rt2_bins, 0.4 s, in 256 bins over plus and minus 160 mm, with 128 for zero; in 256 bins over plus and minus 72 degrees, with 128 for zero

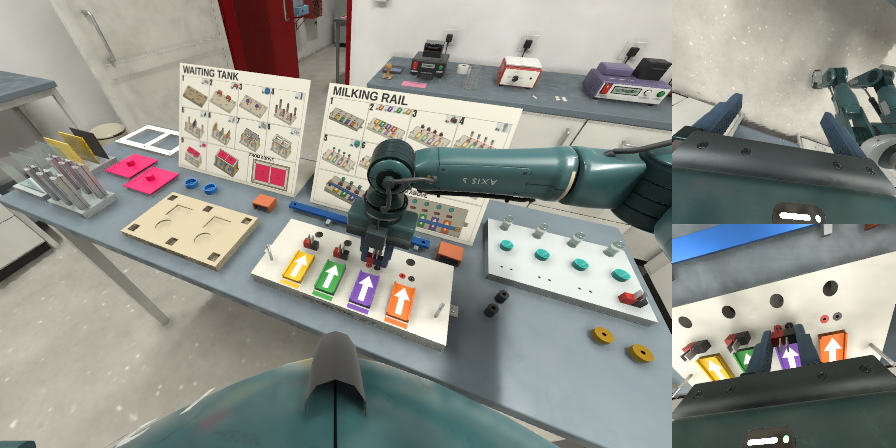R 425 -78 61, 0 1 -100, -37 -93 -1, 31. L 217 471 206, 0 0 -100, -19 -98 0, 110. Base. Head 0 45. Camera 110 0 474, 70 0 -71, 0 -100 0

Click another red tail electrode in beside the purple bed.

0 129 129 123 128 128 128 206 128 128 128 128 128 128 0 128 128 128 128 128
